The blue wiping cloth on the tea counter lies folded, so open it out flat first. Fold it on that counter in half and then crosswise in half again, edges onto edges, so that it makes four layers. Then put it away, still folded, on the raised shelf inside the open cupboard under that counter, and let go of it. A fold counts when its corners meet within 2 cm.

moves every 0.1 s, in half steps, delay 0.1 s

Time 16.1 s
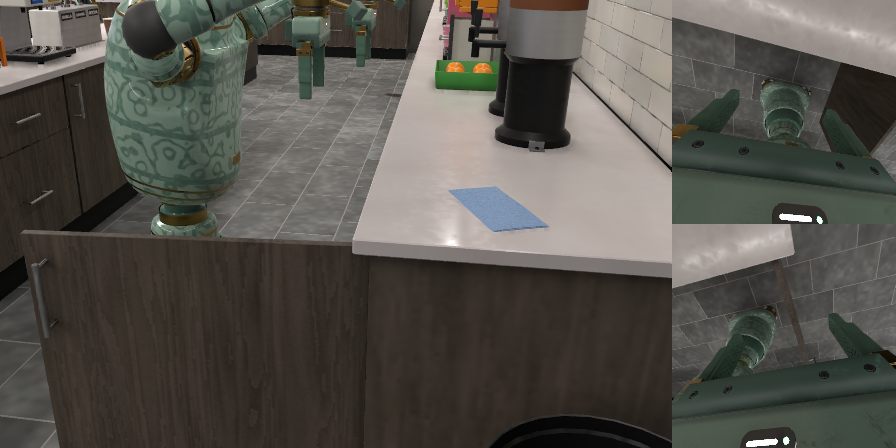C522 R491560550500600499484499401110e425532530 L518567675500600500485500401110e497519743

hold
R500504500 L500504500
R500516500e502514499 L500516500e500504500
R502532499e504530498 L502532499e500512500
R503544501501500502500e504540495 L503544501e504526500
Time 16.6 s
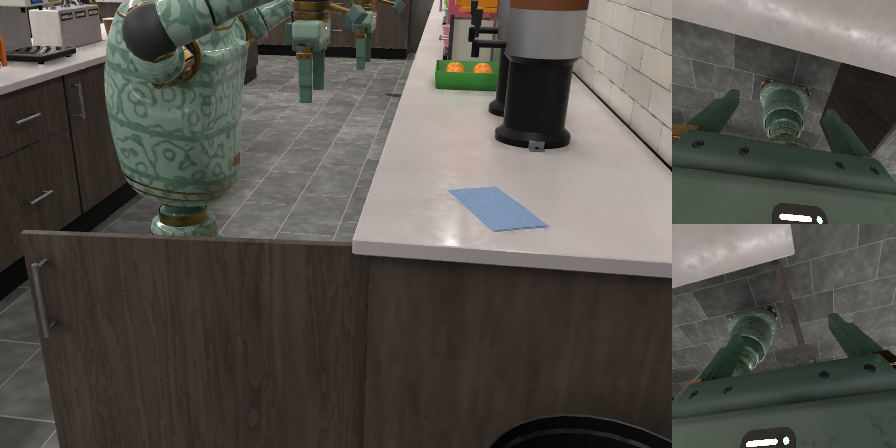C522 R491564550500600499484499401110e426535529 L519571674500600500485500401110e497520743

R503554501e502540495 L503554501501500502500e508534502
R501548502e498536496 L501548502e508532502
R498542501e498534496 L498542501e508534502
R498540501e499534498 L497540499e509534504
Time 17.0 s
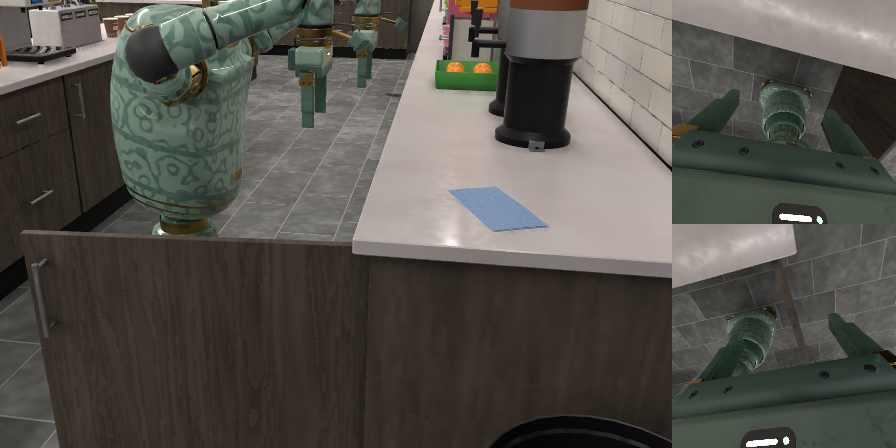C522 R491575550500600499484499401110e426543528 L519582675499600500485500401110e499527744

R500540500e499534498 L500540500e509534504
R500540500e499534498 L498540501e509534504
R501542502e501534497 L498540501e509534504
R503544501501500502500e506536499 L498538501e509532504
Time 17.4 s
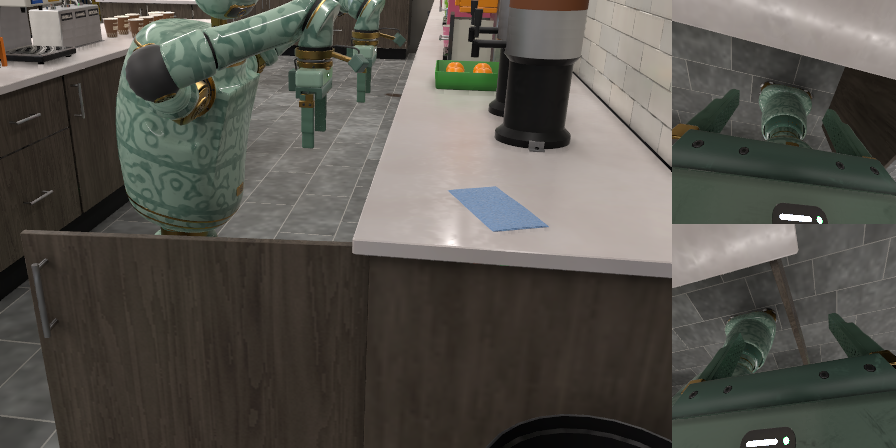C522 R492584550500600499484499401110e426551528 L519591674499600500485500401110e501535744

R509552500500500504500e517542498 L498538501e509532504
R512552498501500506500e521542497 L497534499e506528503
R511540499500500504500e520538498 L496524500499500498500e502522504
R504516500 Le497510504
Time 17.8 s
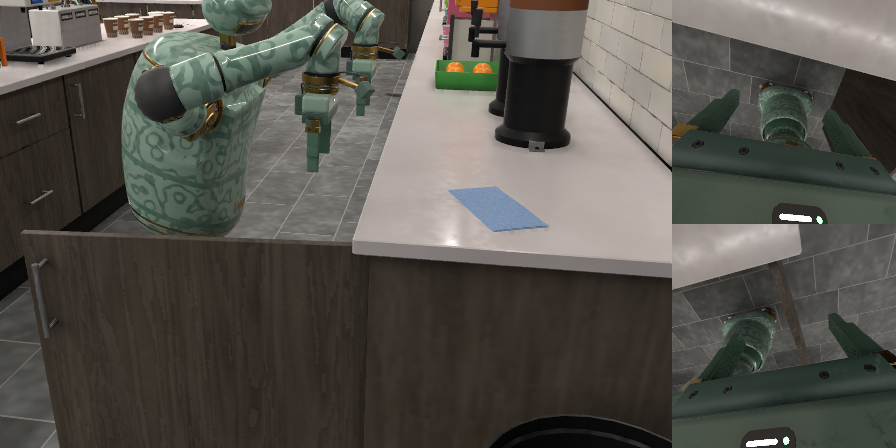C522 R494594549496600500484500401110e428558527 L519597674499600500485500401110e502540745

L496498502
hold
hold
hold
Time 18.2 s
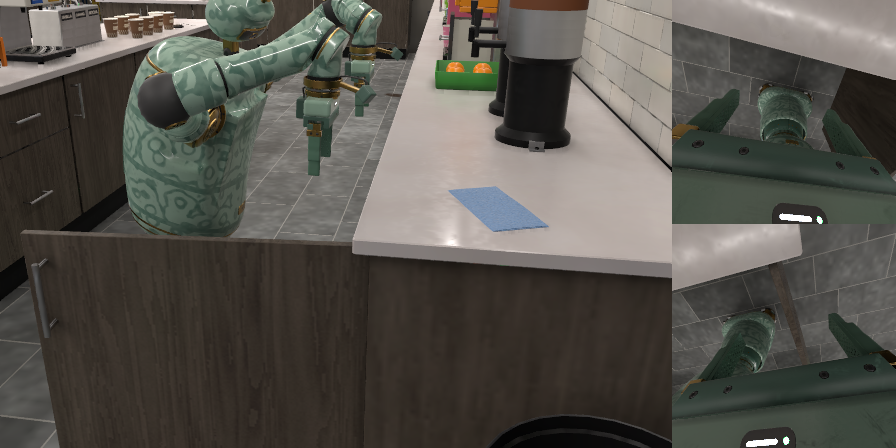C522 R494594549496600500484499401110e430560527 L518597675500600500485500401110e502541745

R542508511501494493500e531502503
R583514523501490486500e560510506
R602518529499490482500
R605518529501488481496
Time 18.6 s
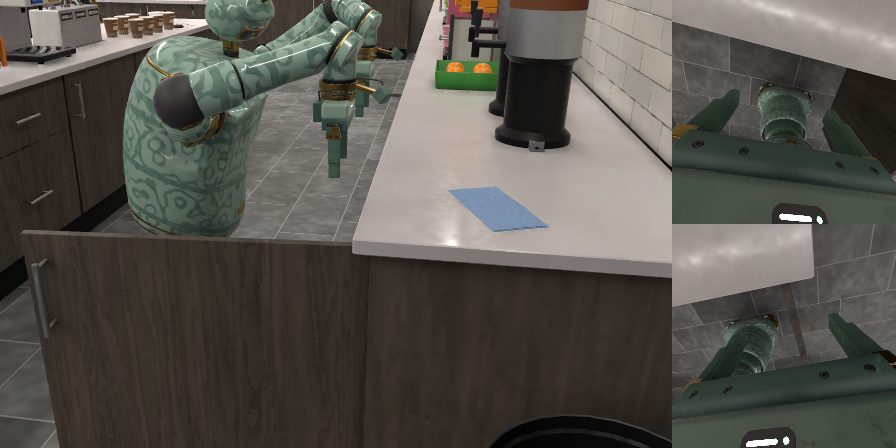C522 R505597552502600500489501401110e436561528 L518598675500600500485500401110e502541745

R605514529502488478500
R603514530502488478500
R603516530500488479500
R605516529500488479500
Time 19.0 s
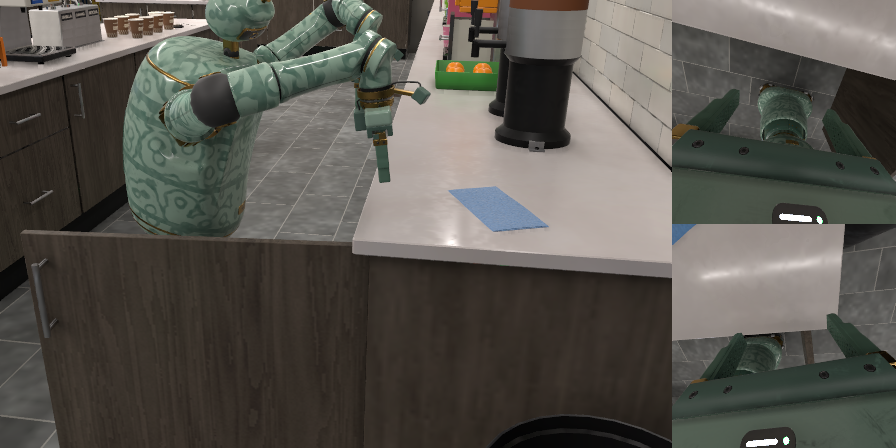C522 R528600558515599502498502400106e450561532 L518598675500600500485500401110e502541745

R603514530500488479500
R603514530502488478497
R605514529501488477500
R605514529499488478500
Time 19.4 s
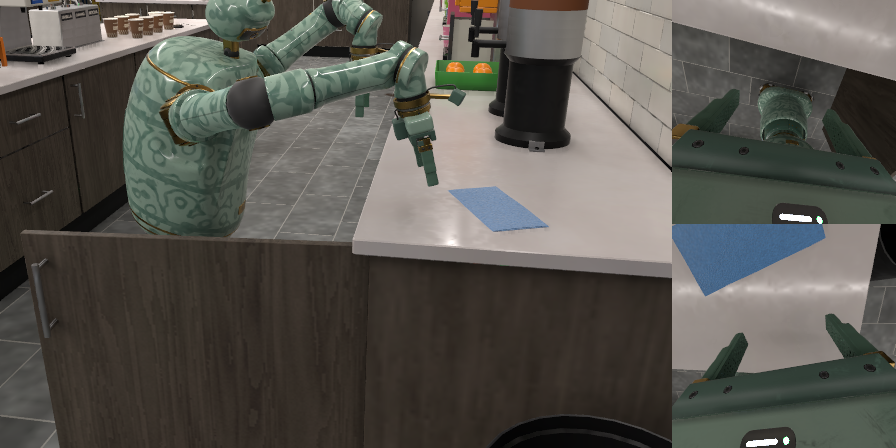C522 R550604565528596505507503400103e464563539 L519598675500600500485500401110e502541745

R603514530500488479500e559518545
R604512532502488478497e560516552
R603512530501488477500
R598512529500490479500
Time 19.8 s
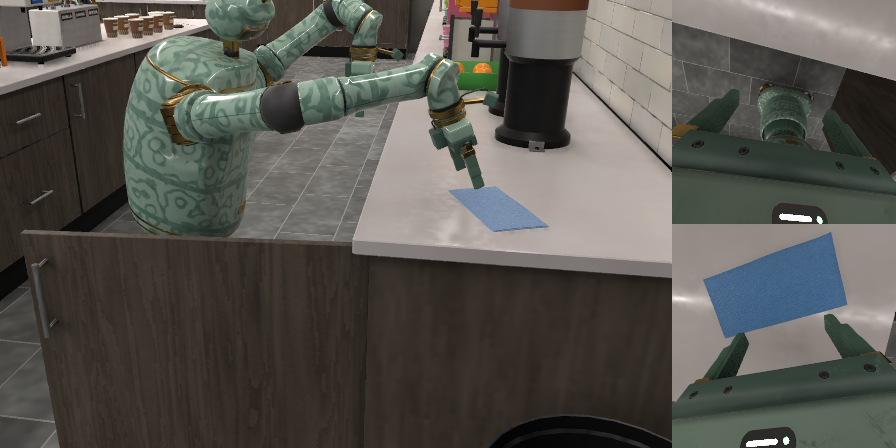C522 R572607571540591508516502401100e478567549 L519598675500600500485500401110e502541745

R562508518500494487500
hold
hold
hold
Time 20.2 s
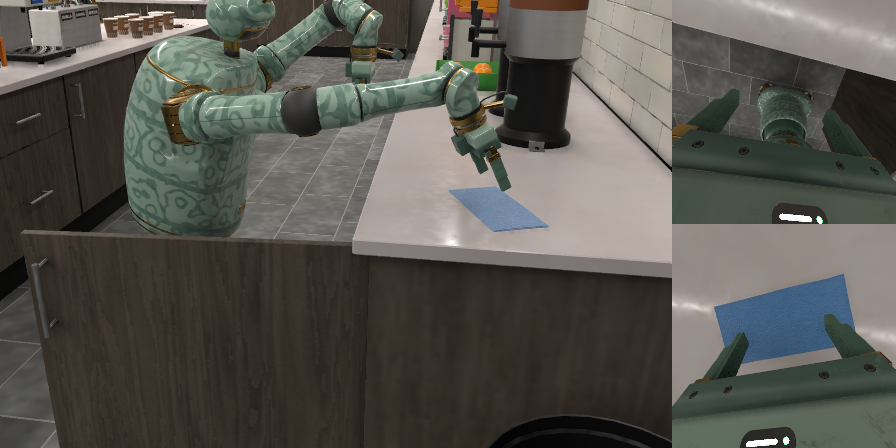C522 R583609574546588510520501402100e486571558 L519598675500600500485500401110e502541745

hold
hold
R500496500
hold
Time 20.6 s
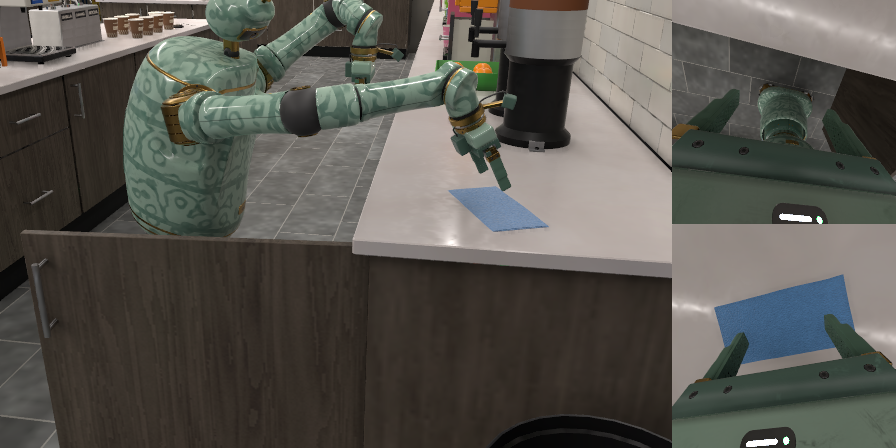C522 R583609574546588510520500402100e486571557 L519598675500600500485500401110e502541745

R499496503
hold
hold
hold
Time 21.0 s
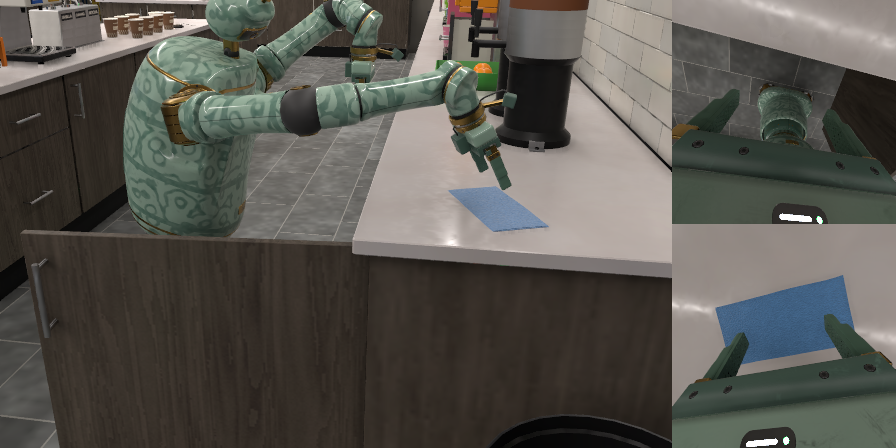C522 R583608574546588510520500402100e486571558 L519598675500600500485500401110e502541745

R500524504
R499548507500498500500
R500558509499496498500
R500552509499496498500
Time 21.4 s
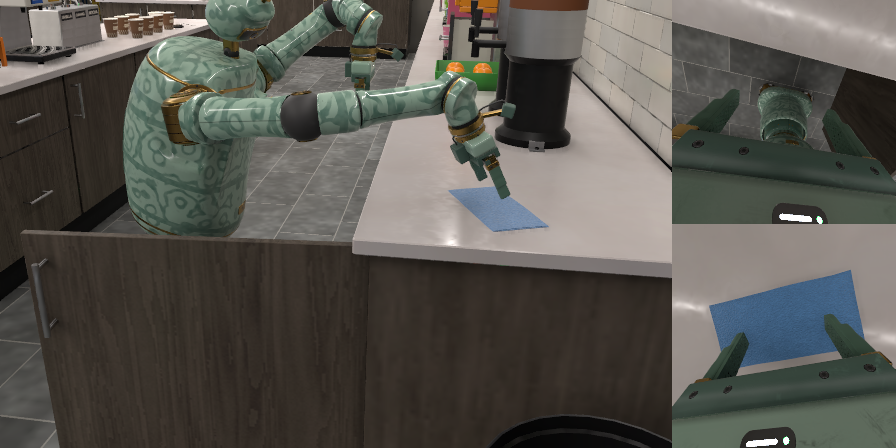C522 R583615575546588510521500402100e486573557 L519598675500600500485500401110e502541745

R497530506
hold
hold
hold
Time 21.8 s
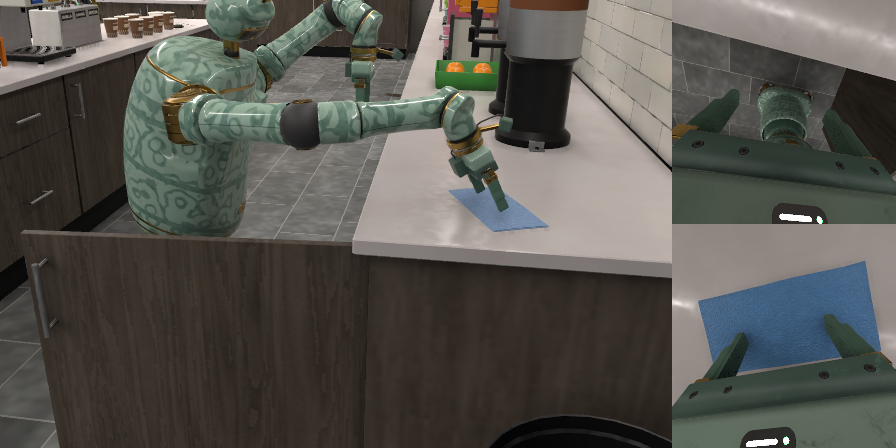C522 R583621576547588511523500403100e486577556 L519598675500600500485500401110e502541745

R500500500
R500504500
R498508501
R498510501
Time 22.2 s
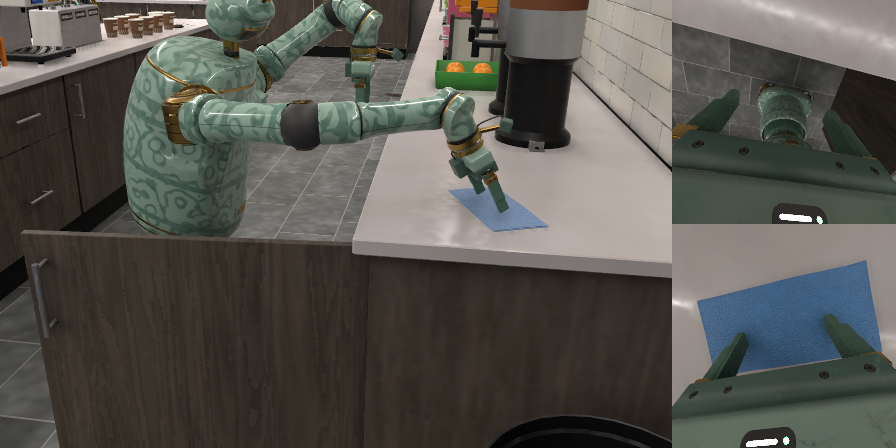C522 R583622576547588511523500403100e486577556 L519598675500600500485500401110e502541745

R500510500
R500510500
R498510501
R497510499
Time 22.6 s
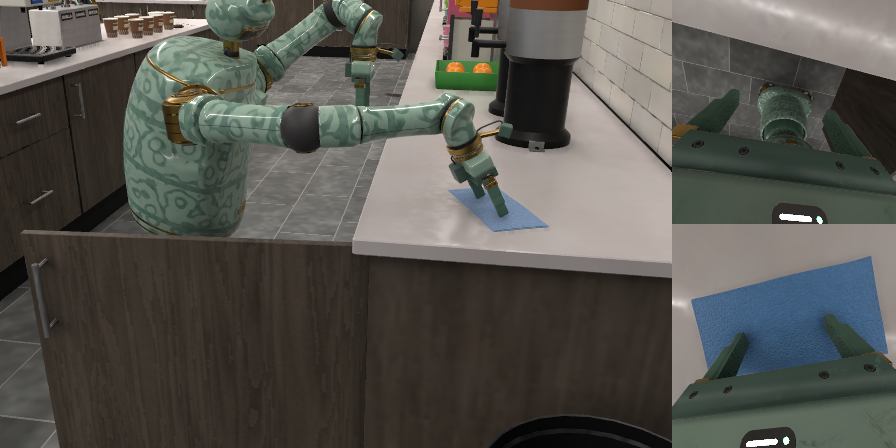C522 R583624576547588511523500403100e486578556 L519598675500600500485500401110e502541745

R500498500
hold
hold
hold
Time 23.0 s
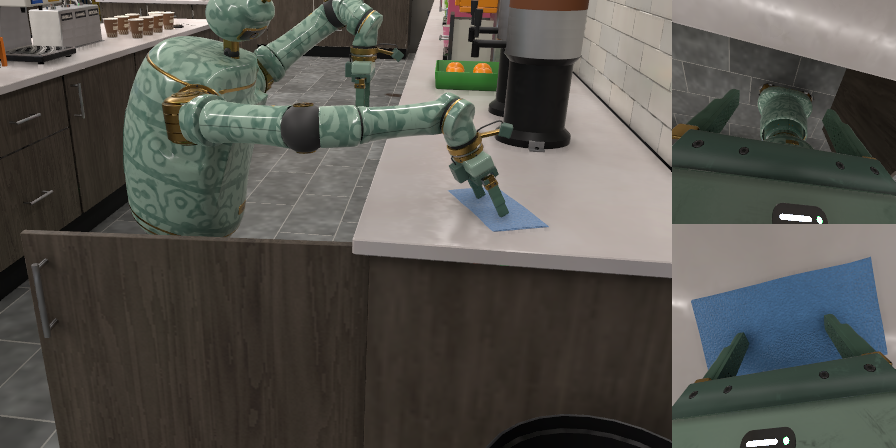C522 R583624576547588511523500403100e486578556 L519598675500600500485500401110e502541745

hold
hold
R497500499
R497502499
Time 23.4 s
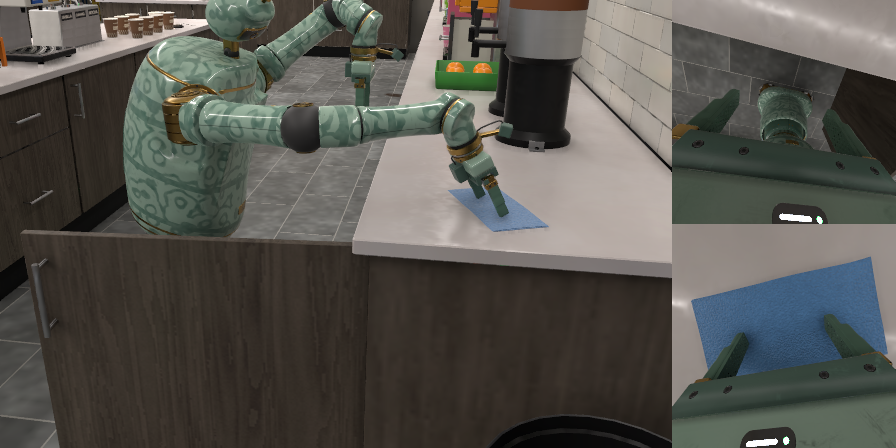C522 R583624576547588511523500403100e486578556 L519598675500600500485500401110e502541745

R491502509500504500500
R475502530500514500500
R463504545501524502500
R460504552501526502500
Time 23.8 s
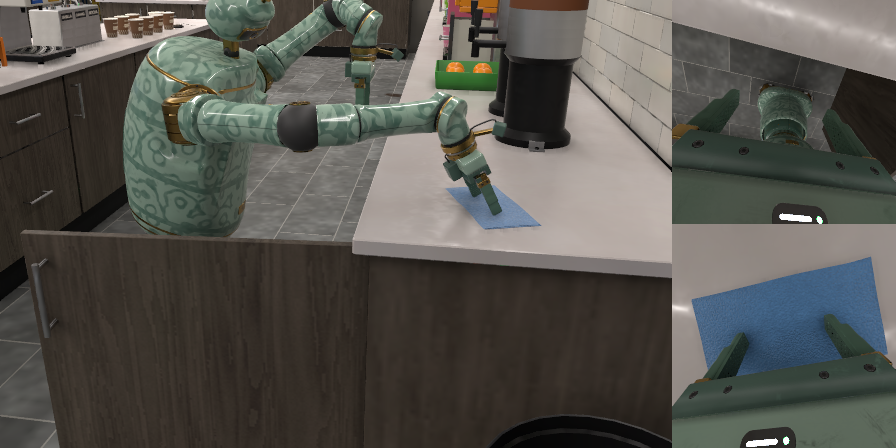C522 R580624580548587507516499401100e485577554 L519598675500600500485500401110e502541745

R461504553501526502500
R461504553501526502500
R460504552501526502500
R460504552501526502500
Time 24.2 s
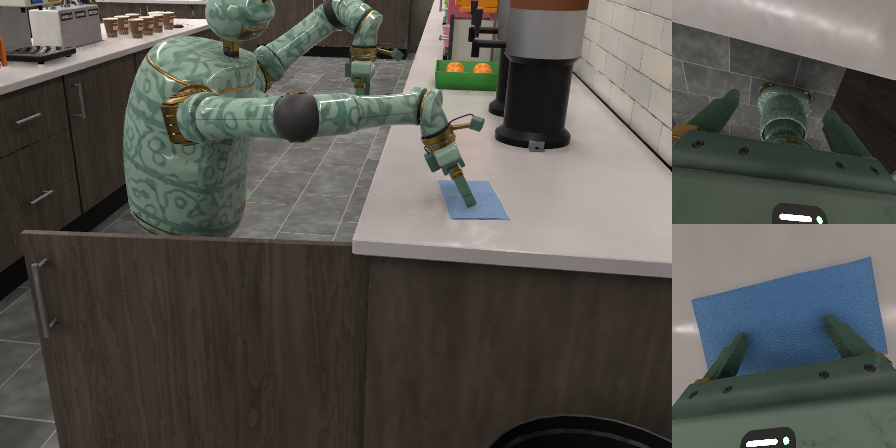C522 R572624591548587498497500400100e483573553 L518598675500600500485500401110e502541745

R467504543501522502500
R481504524
hold
hold
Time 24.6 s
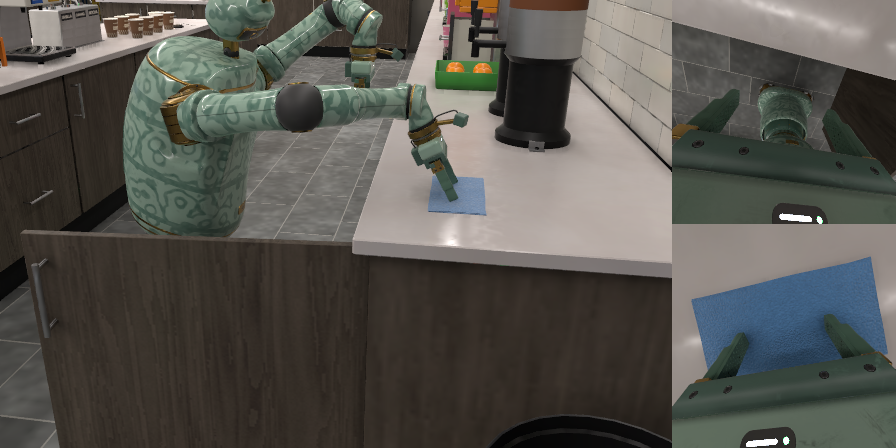C522 R567624597548587492484500401100e484569556 L518598675500600500485500401110e502541745

hold
hold
R507482501
R518468499503500501492
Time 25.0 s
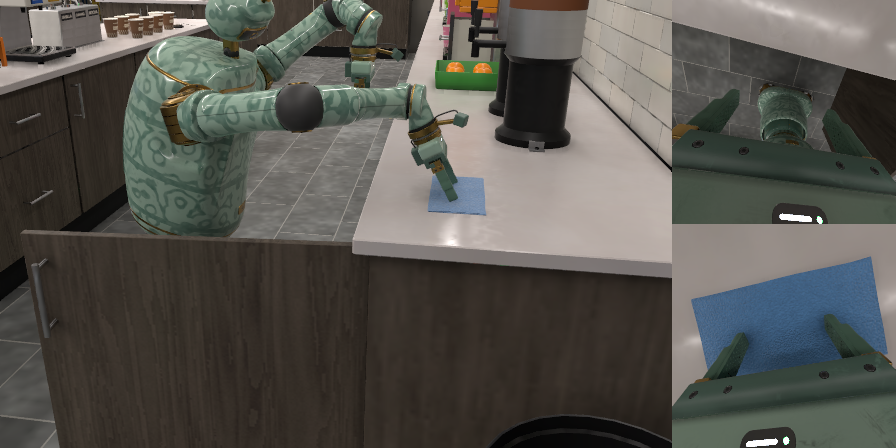C522 R567623597547588492485500401100e484569556 L518598675500600500485500401110e502541745

R532466496502500499493
R545476494500500500489
R553482494
R553486494500500500500
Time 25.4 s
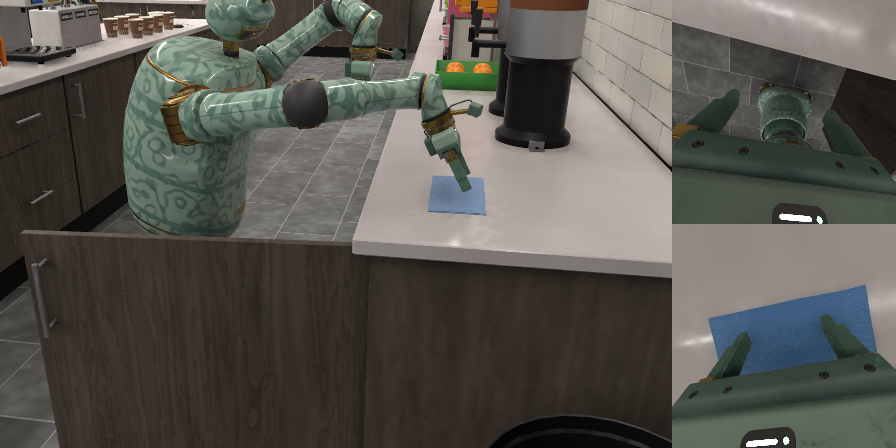C522 R575618596547588493485500401085e487568560 L518598675500600500485500401110e502541745

R532492496
R511496499
hold
hold
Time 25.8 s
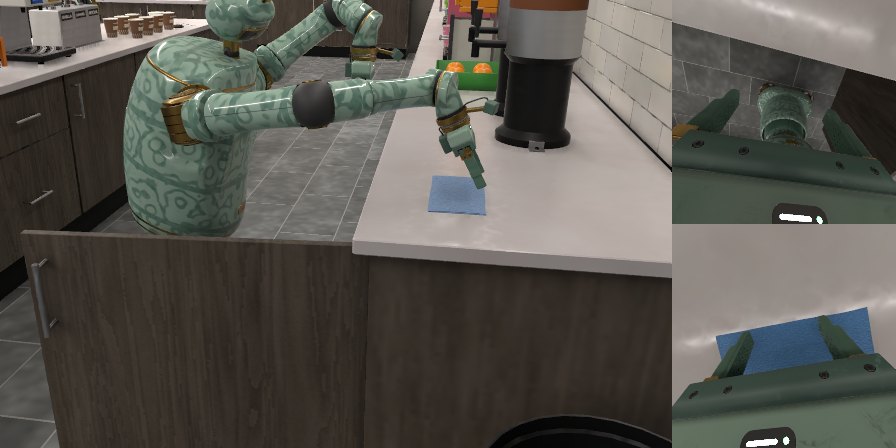C522 R581616596547588493485501401085e490569566 L519598675500600500485500401110e502541745

hold
hold
R502512499
R504524498
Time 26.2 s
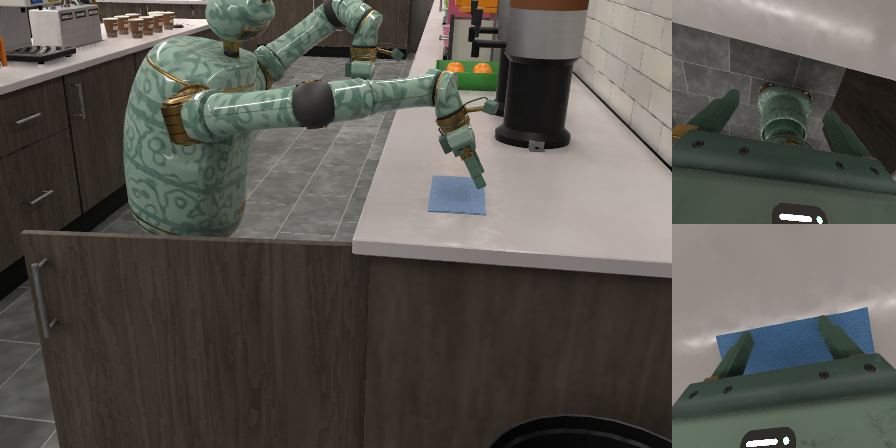C522 R581617596547588493485500401085e490570565 L518598675500600500485500401110e502541745

R506530499
R506528499499500498500
R502516499
hold
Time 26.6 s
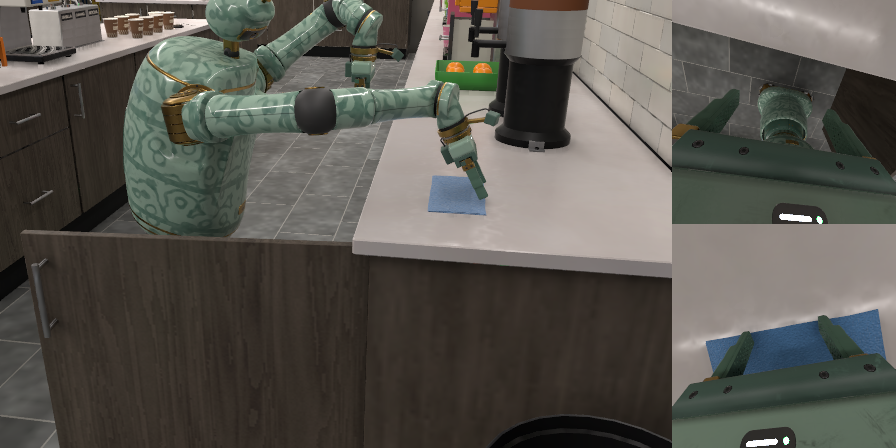C522 R582623595547588493485500401085e491572566 L519598675500600500485500401110e502541745

hold
hold
hold
hold
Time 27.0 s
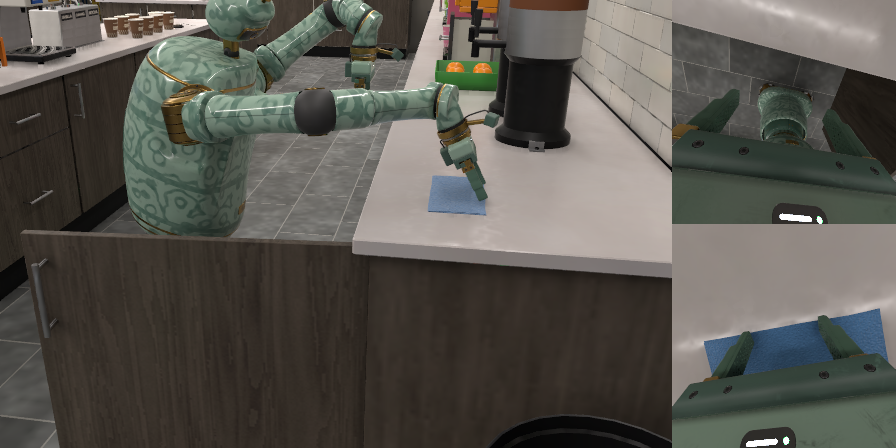C522 R582623595548588493485500401085e491573566 L519598675500600500485500401110e502541745

hold
hold
R497500499
R497502499
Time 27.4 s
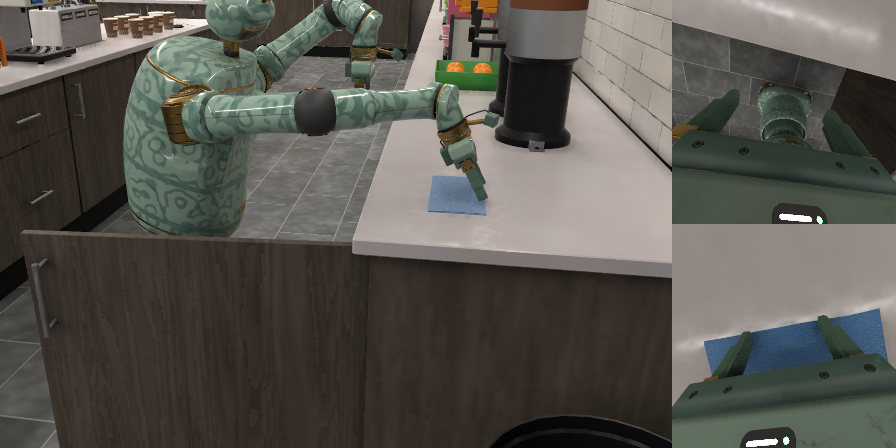C522 R582623595548588493485500401085e491573566 L519598675500600500485500401110e502541745

R500504500
R500506500
R498506501500500500490
R496506500
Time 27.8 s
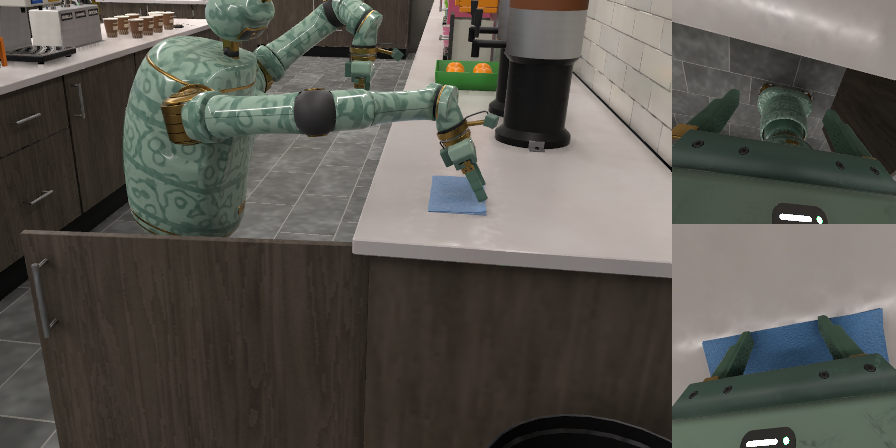C522 R582623595548588493485500401085e491573566 L518598675500600500485500401110e502541745

R494506501500500500490
R491506500501500502490
R491504500501500502490
R491504500501500502490
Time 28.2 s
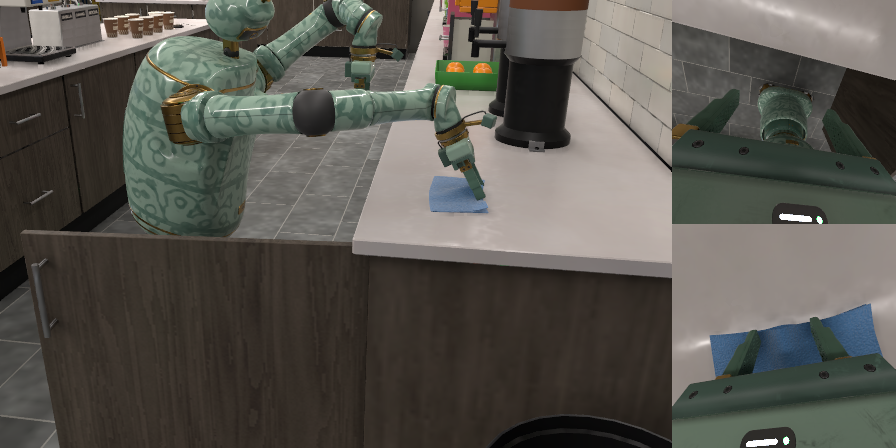C522 R581623595548587493485500401060e491573565 L518598675500600500485500401110e502541745

R492506502500500500490
R492504502500500500490
R492504502501500502490
R494506501501500502490
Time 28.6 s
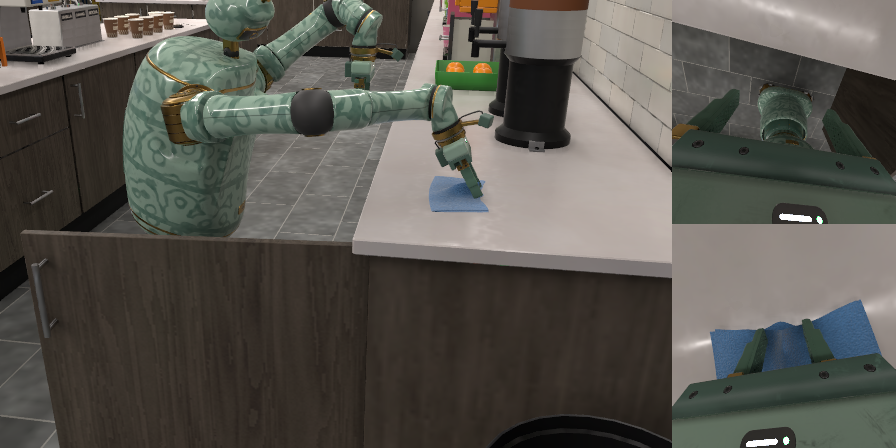C522 R580623596548587493485500401040e490573563 L518598675500600500485500401110e502541745

R493506499501500502490
R491506500501500502490
R491504500501500502490
R492504502500500500490
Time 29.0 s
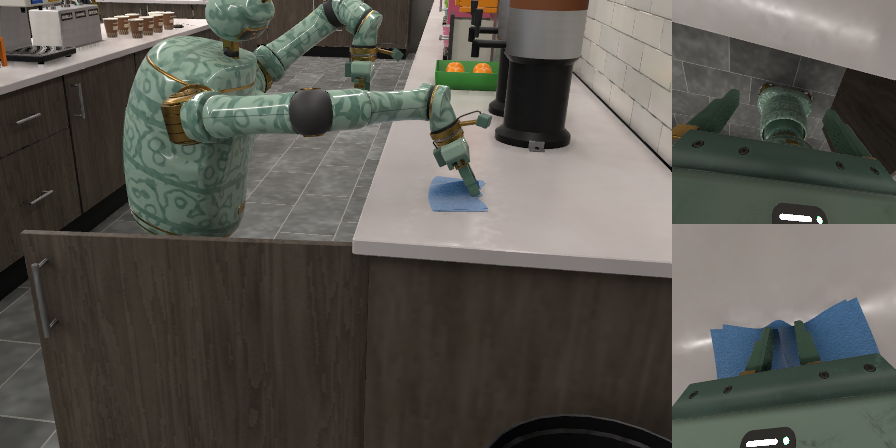C522 R578623596548587493485500401022e489572563 L518598675500600500485500401110e502541745

R492506502500500500490
R492506502501500502491
R492504502499500503494
R494504501499500503494
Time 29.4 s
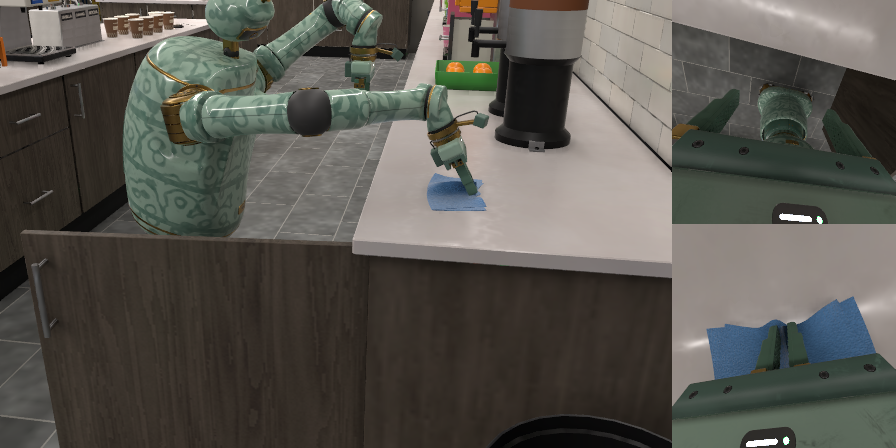C522 R577623596548587493485501401005e489572561 L518598675500600500485500401110e502541745

R493506499
R491504500
hold
hold
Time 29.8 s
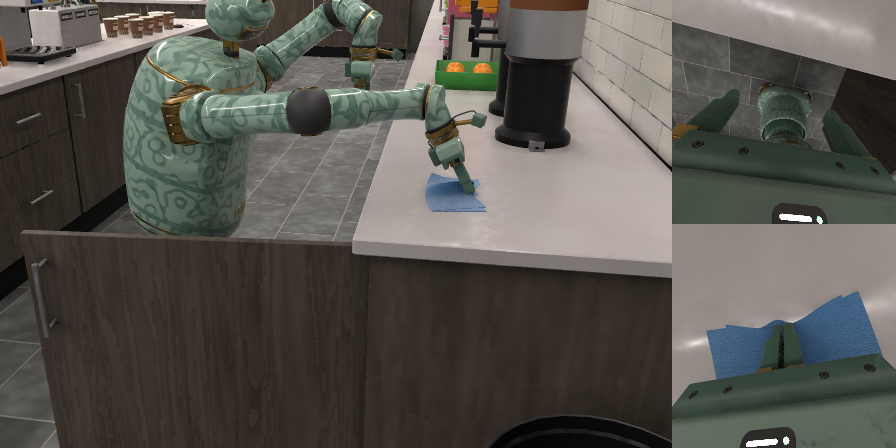C522 R576623596548588493485500401003e488572561 L518598675500600500485500401110e502541745

hold
R485484501
R471470505
R466458505
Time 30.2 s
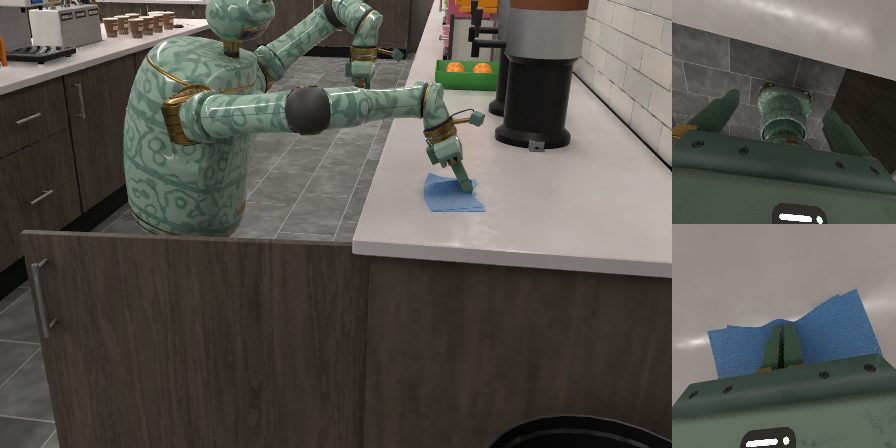C522 R574622596547588493485500401003e488571560 L519598675500600500485500401110e502541745

R466456505
R466458505500500500500
R461462508
R449472512
